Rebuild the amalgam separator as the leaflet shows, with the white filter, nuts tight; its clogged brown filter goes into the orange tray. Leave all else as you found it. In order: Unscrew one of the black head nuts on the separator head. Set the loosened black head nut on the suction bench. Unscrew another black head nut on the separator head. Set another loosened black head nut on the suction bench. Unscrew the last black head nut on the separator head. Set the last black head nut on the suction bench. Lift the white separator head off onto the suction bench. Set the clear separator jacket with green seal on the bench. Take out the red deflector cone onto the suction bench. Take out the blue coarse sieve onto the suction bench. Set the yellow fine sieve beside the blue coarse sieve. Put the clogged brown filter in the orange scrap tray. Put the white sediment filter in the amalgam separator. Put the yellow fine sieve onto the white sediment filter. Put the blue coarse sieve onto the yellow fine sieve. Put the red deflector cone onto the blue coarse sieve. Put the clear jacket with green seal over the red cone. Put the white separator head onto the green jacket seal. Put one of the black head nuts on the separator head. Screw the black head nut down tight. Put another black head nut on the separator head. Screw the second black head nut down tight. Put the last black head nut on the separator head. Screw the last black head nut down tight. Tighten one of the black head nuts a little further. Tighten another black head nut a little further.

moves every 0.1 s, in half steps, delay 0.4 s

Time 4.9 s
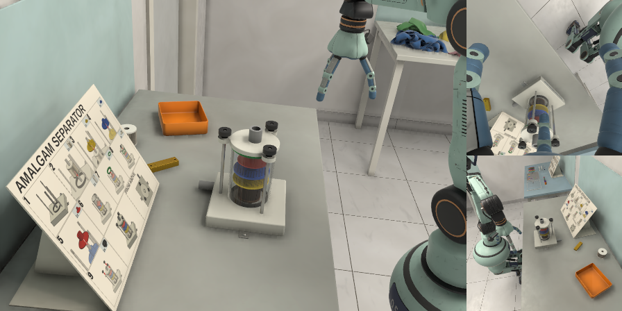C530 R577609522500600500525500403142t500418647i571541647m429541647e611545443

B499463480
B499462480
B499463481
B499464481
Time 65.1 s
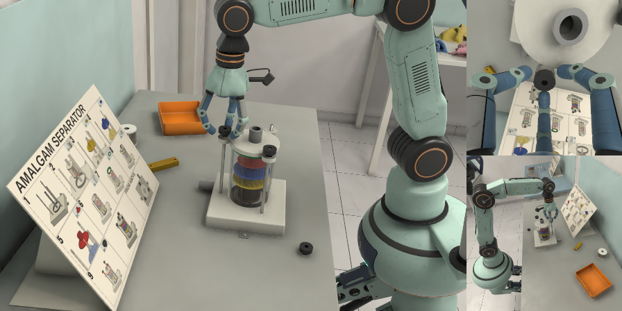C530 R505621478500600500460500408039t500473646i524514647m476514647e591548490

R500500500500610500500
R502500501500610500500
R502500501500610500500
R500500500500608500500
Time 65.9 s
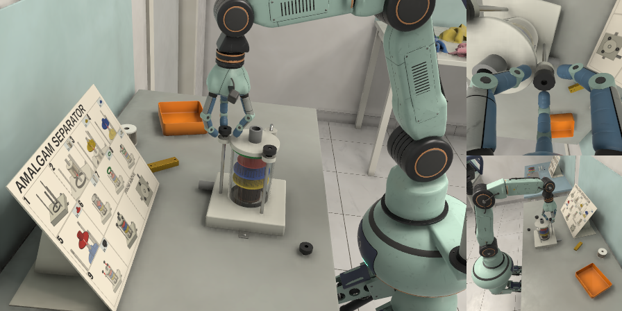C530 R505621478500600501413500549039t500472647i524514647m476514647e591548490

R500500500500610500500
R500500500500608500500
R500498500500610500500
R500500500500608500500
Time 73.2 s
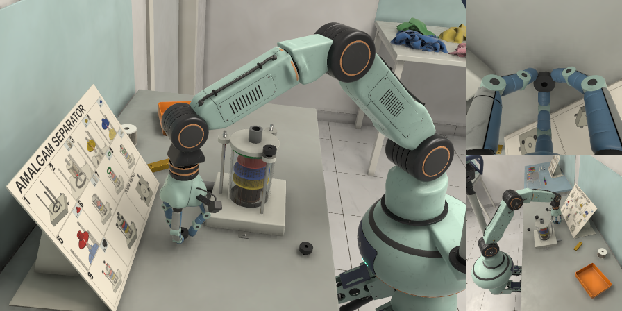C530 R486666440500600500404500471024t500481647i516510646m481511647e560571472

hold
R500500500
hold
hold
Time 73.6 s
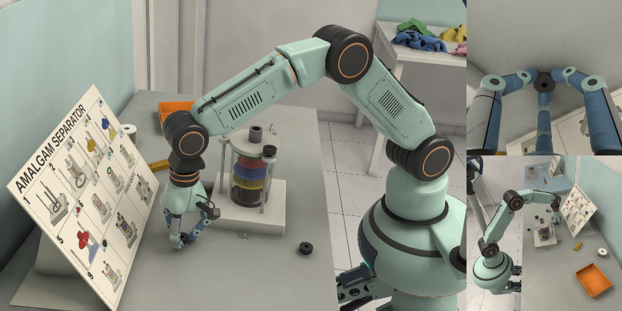C530 R486669440500600500404500473023t500481647i516510646m481511646e560572472

hold
R500500500
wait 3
Rt499506498i493497497m509494496
R500502500t500503499i497499499m505497498
R500504500t500499500i501500500m499500500
Rt500498500i502501500m498501500
R500498500t500496500i504502500m496502500
R500468500500504500500t500487500i510506500m490506500
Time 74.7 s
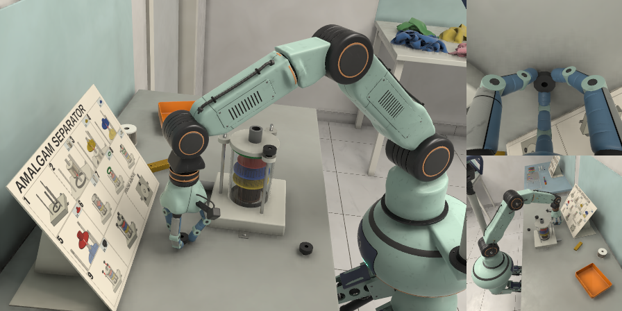C530 R486669440500600500404500473024t500481647i516510646m481511646e560572472

R503432503500510500500
R512410505500526500500t500492499m495503500
R518402507500542500500
R523400510500550500500m501499500
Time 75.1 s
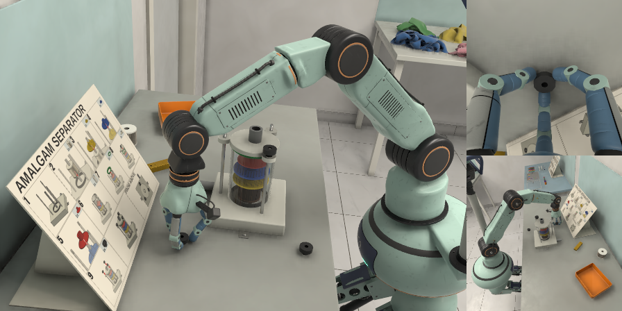C530 R486668440500600500404500473030t500478647i519511647m479513646e560572472

R525402511501552498500i499499500
R523400510501554498500t500504499i494496498m505497498
R522402511500556500500t500499500i499499500m500499500
R528410514498560499500t500504499i494497498m506497498
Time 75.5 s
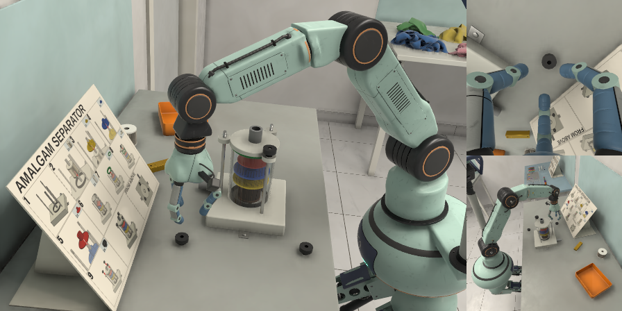C530 R489648441499600500400499497048t500468646i527516647m472517646e566566474

R534420516500566497500t500499501i503502501m499501501
R534438516501562498500m499501501
R532460515501556498500
R540468518500570500500
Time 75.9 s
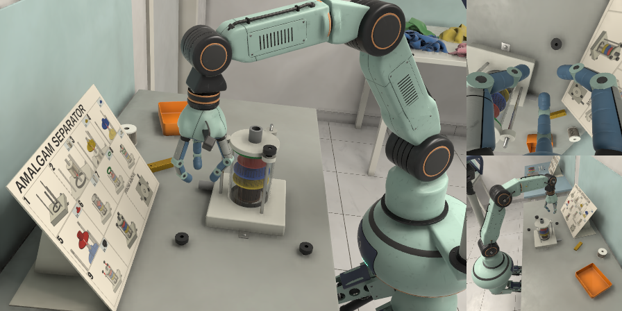C530 R494626444499600500408499538043t500469646i524514646m474515646e574559477

R550470525500590500500
R559478527500600500500
R560486528498602499500
R559492527500602497500
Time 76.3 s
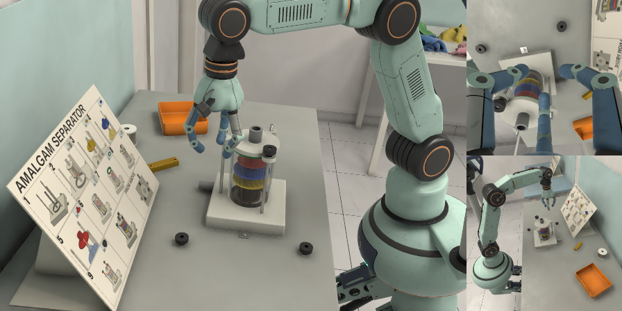C530 R502614447500600500436500577045t500469647i526515647m474515646e581554481

R559494527501602498500
R557494526500600500500
R556500524500598500500
R541530520501574498500
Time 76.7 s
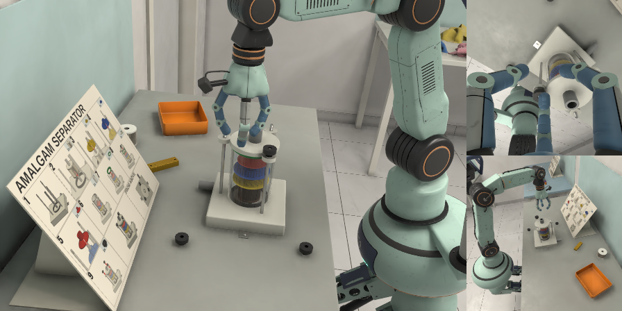C530 R515610453500600499506501600046t500469647i527516647m473515647e594548487

R526560512501548498500t500501500i499500500
R512560505500524497500t500505499i494496498m506497498
R502542501t500505500i496497500m504498500
R500524500500500500500t500505500i496497500m504498500
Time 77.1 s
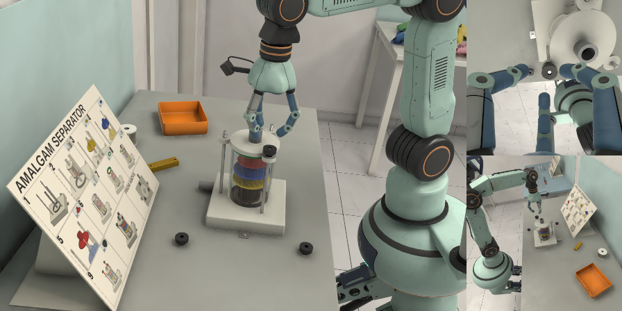C530 R527610459499600500571501570046t500469647i527516647m473515647e606544492

Rt500504501i497499501m502498501
Rt500505500i496498500m503498500
Rt500505500i496498500m504498500
Rt500506500i496497500m504498500
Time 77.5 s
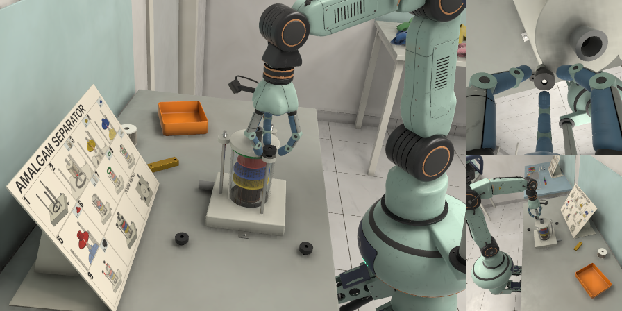C530 R529621460501600500582500558037t500473646i523513646m477514646e608543493

Rt500505500i496498500m504498500
Rt500500499i496498500m504498500
Rt500504498i496498498m504497498
R500500500500492500500t500511495i488493494m511493494
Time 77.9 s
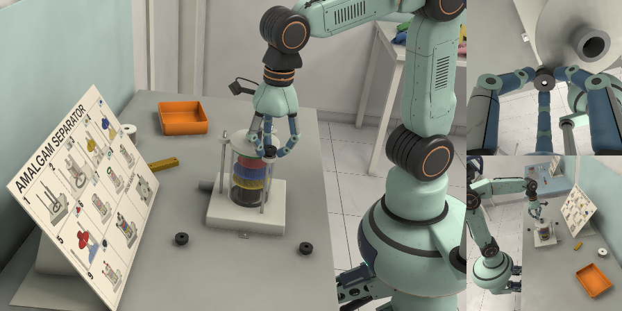C530 R529622460500600500581500558028t500479647i519511646m480512646e608543493

R500500500500454500500t500517492i482489489m518489489
R500500500500414500500t500517492i480488488m520489488
R500500500500394500500t500515493i483490490m518491490
R502498501500390500500t500516492i482489489m520490489
R502498501500390500500
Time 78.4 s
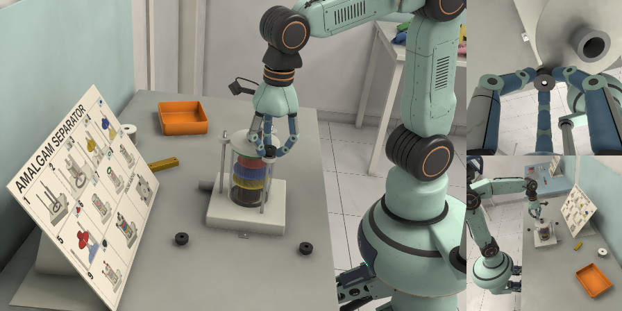C530 R529622460500600500580500560024t500480646i517510647m482510646e608543493

R500498503500392500500m519489489
R500498503500392500500
R499498502500390500500
R499498502500390500500
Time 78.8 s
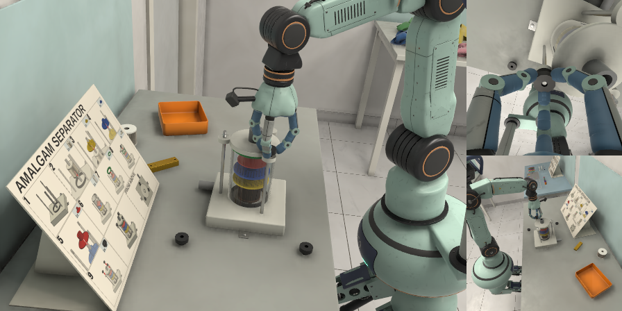C530 R529622460500600500519500598023t500481646i516509646m482510646e608543493

R499498502500390500500
R497498503500392500500
R497498503500390500500
R497498503500390500500i481491489
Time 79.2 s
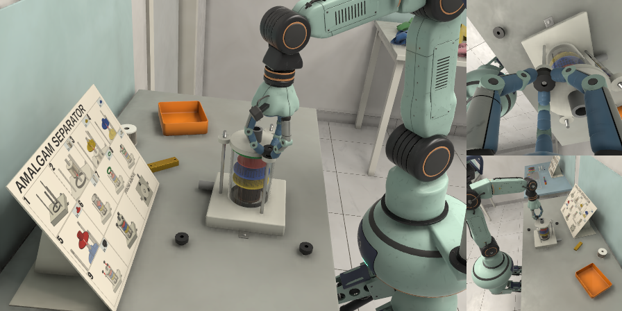C530 R529622460500600500440500580022t500481646i516508646m482510646e608543493

R497498503500390500500
R496498502500390500500
R497498500500388500500
R497498500499390502500
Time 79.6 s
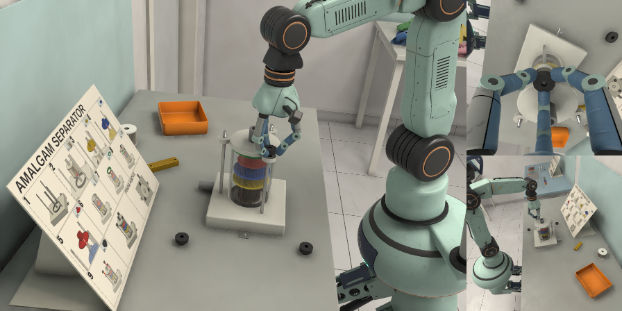C530 R530622460500600500400500509022t500481646i517508646m483510646e608543493

R497498500499392502500
R497498500500392500500
R496498499500390500500
R496498499500390500500
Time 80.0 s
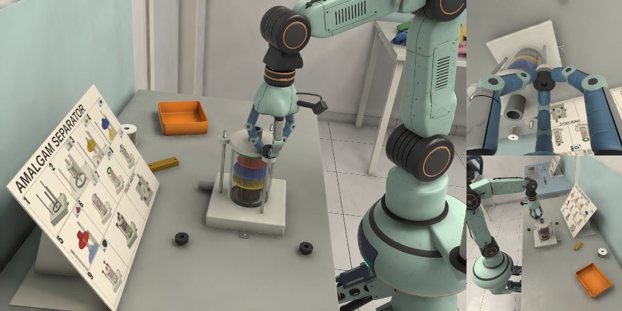C530 R530622460501600500427501432022t500481646i517508646m483510646e608543493

R496498499499392502500
R497498497499390502500
R498498499500398500500t500512495i485494493m514491493
R498498499500436500500t500504499i495498498m505497498
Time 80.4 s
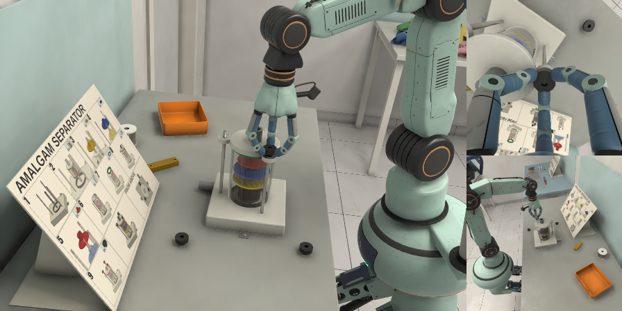C530 R530622460501600500502500400022t500481646i517508646m483510646e608543493

R500498497500486500500t500499500i501500500m499500500
R500498497500544500500t500497500i503501500m497502500
R498500499500588500500t500495500i504502500m496502500
R498500499500606500500t500493500i505505500m494503500
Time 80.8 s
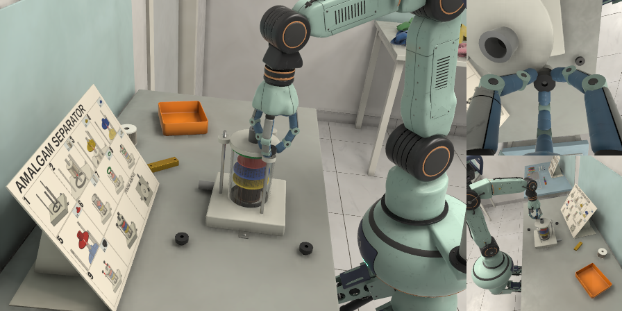C530 R530622460500600500573500432023t500481646i517509646m483510646e608543493

R500500500500610500500i504505500m496502500
R500500500500608500500t500497500i503503500
R500500500500608500500i501501500
R500500500500610500500
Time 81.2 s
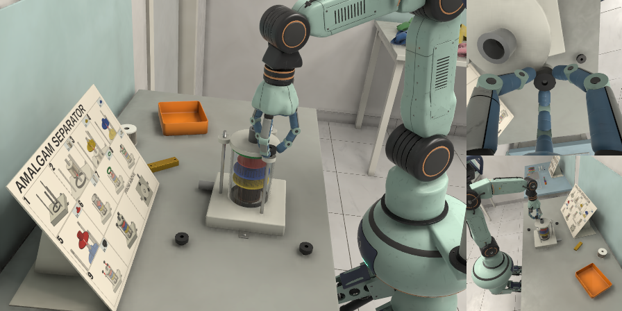C530 R529621460500600500554500416029t500478646i521510646m480512646e608543493

R500500500500610500500
R500500500500608500500
R500500500500608500500
R500500500500608500500
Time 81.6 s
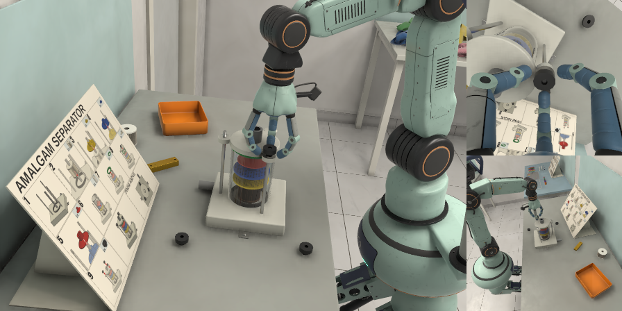C530 R529621460500600500474500403039t500472647i524514646m476513646e608543493

R500500500500610500500
R500500500500610500500
R500500500500610500500
R500500500500608500500
